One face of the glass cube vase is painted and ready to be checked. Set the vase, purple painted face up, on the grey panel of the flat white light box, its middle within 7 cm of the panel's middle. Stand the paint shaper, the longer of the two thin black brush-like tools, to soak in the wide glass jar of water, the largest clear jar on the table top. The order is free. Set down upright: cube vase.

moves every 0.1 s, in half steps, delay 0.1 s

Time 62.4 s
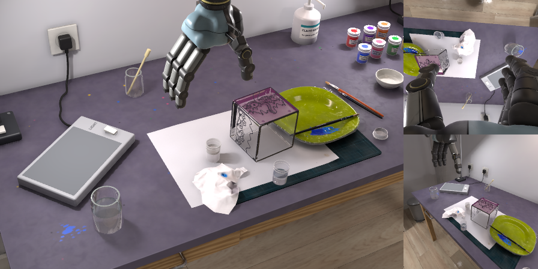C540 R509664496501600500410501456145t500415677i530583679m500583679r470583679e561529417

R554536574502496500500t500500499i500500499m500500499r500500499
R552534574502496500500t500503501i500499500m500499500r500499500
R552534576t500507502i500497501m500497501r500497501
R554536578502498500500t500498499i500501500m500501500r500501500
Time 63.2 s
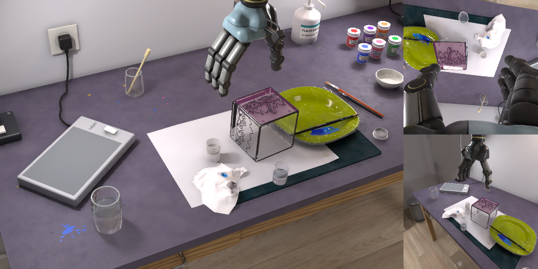C540 R532679527501600500413500451142t500417677i530582678m500582678r470582678e571548438

R543548565
R531554548502498500500
R519560528
R509558511
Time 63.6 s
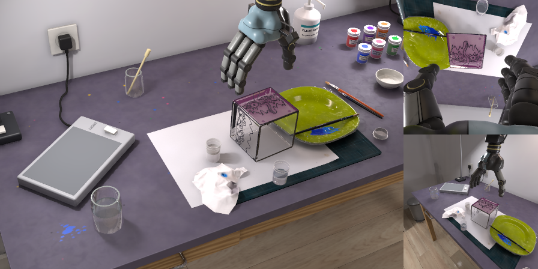C540 R541689541500600500414500449143t500416676i530582678m500582678r470582678e574561447

R504552502
R502540500
R502526500
R502514498
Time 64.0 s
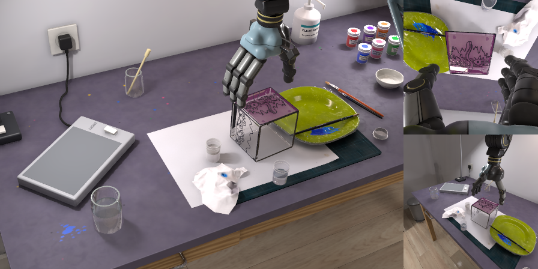C540 R542700542500600500414500449144t500416676i530582678m500582678r470582678e575568451

R500506498500500500500
hold
hold
R500500500
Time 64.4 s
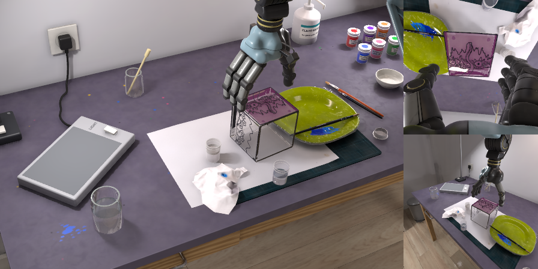C540 R542702542500600500414500449144t500416676i530582678m500582678r470582678e574569451

R500504500
R500510500
R500518498
R500526498
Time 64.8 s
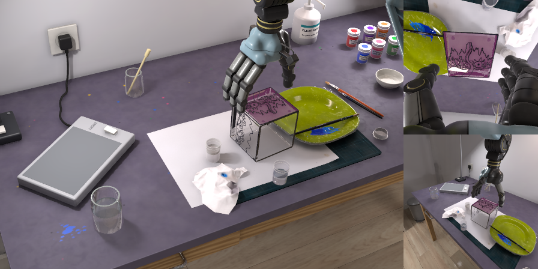C540 R542703542500600500414500449144t500416676i530582678m500582678r470582678e574569451

R500536498
R500544500
R502540500
R502530500
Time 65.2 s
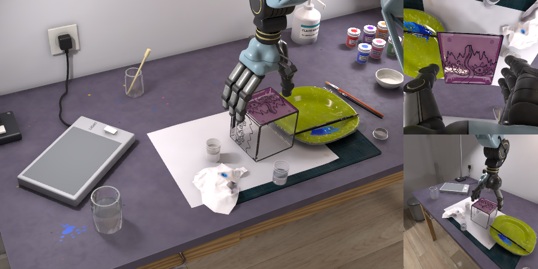C540 R542711542500600500414500449144t500416676i530582678m500582678r470582678e574573453

R500520500
R500516498
R500508500
R500502500
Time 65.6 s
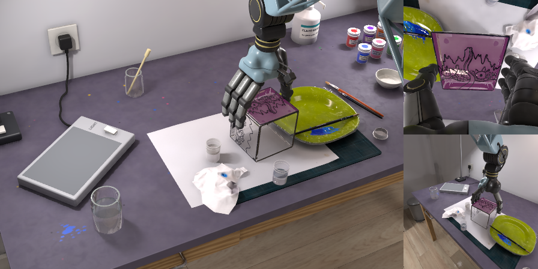C540 R542715542500600500414500449144t500416676i530582678m500582678r470582678e574577455

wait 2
Rt500504500i500496500m500496500r500496500
Rt500505500i500495500m500495500r500495500
Ri500495500m500495500r500495500
Rt500503500i500495500m500495500r500495500
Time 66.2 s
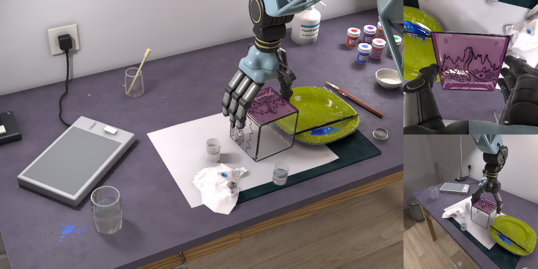C540 R542715542500600500414500449137t500419676i530579678m500579678r470579678e574577455

Ri500495500m500495500r500495500
Rt500502500i500495500m500495500r500495500
Rt500502499i500495500m500495500r500495500
Rt500503499i500495500m500495500r500495500
Rt500504499i500495500m500495500r500495500
Rt500504500i500495500m500495500r500495500
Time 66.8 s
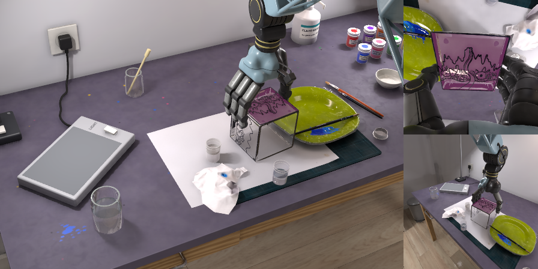C540 R542715542500600500414500449124t500423676i530570678m500570678r470570678e574577455

Rt500499500i500495500m500495500r500499500
Rt500504501i500498500m500498500r500498500
Rt500514502i500494501m500494501r500494501
Rt500524502i500491501m500490501r500489501
Rt500525502i500488501m500488501r500488501
Rt500525502i500486501m500486501r500485501
